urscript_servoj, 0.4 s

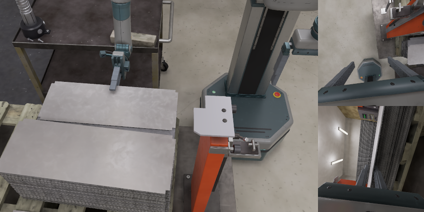R joints 20 84 -100 83 -87 -80 -89, 408 -713 243, 100 -3 0, 0 0 -100, 22. L joints 104 0 -86 76 -77 97 -103, 592 -115 547, 0 0 -100, 0 -100 0, 128. Torso joints 714. Camera 1197 -477 1195, -60 -4 -80, -6 100 0
servoj([0.3514, 1.4717, -1.7519, 1.4498, -1.5243, -1.3978, -1.5552]) # right
rq_move(211) # right
servoj([1.8185, -0.0019, -1.4976, 1.3236, -1.3468, 1.6984, -1.7922]) # left
rq_move(0) # left
set_torso([0.714])

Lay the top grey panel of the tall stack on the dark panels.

servoj([0.2551, 1.4862, -1.7972, 1.4701, -1.5209, -1.5406, -1.5552]) # right
servoj([1.8188, -0.0022, -1.4976, 1.3222, -1.3466, 1.6990, -1.7930]) # left
